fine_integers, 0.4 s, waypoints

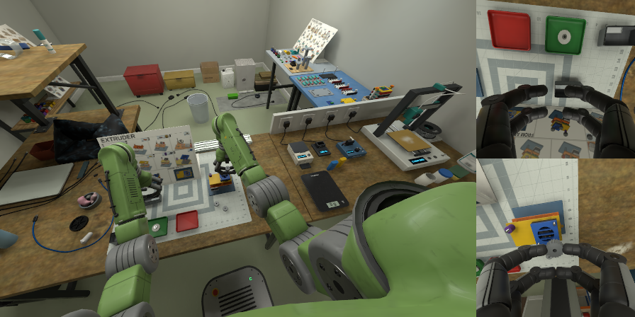R 541 -104 145, -18 4 -98, -20 -98 0, 19, tips 18 -18 130, 18 17 131, -18 7 127, -18 -7 126. L 538 249 138, 0 0 -100, 2 100 0, 22, tips 18 19 131, 18 -19 130, -18 -19 130, -18 18 130. Base. Camera 108 -21 789, 60 -19 -78, -29 -96 0
54108,-10438,14520,-30927,3074,2907,1854,1792,-1783,13042,1842,1672,13062,-1842,670,12667,-1842,-720,12643,53845,24894,13807,-243,-31414,-2,2223,1842,1923,13052,1842,-1900,13024,-1842,-1899,13024,-1842,1838,13007,0,0,0

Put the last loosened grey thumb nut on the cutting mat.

51892,-8821,14559,-25915,15769,2531,381,1807,-1103,12671,1742,476,12472,-1842,552,12597,-1842,-600,12581,53832,24887,13820,-243,-31414,-14,2240,1842,1894,12989,1842,-1862,13019,-1842,-1861,13018,-1842,1864,13020,4,4,-2
